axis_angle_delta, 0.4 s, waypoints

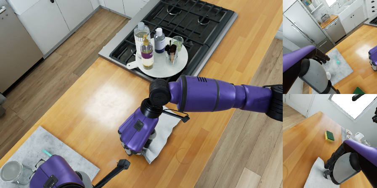R 866 -128 30, 1 1 -100, 17 99 1, 6, tips 26 57 217, 37 88 220, 7 89 219, -22 88 213, -48 95 191. L 906 142 312, 0 0 -100, -100 0 0, 168, tips 26 18 216, 37 -182 218, 7 -183 219, -22 -184 213, -49 -181 180. Camera 615 90 1060, 35 -38 -85, -82 -57 -9

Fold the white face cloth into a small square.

right position: 0.0 -0.2 -0.4; rotation: -0.39 0.90 -0.18 0.7; gripper: 0.0; thumb: 0.4 4.0 -1.3; index: -0.2 -2.1 -0.9; middle: 0.0 -0.8 -0.5; ring: 0.0 0.0 0.0; little: 0.0 -0.3 0.0
left position: 0.1 -0.1 0.0
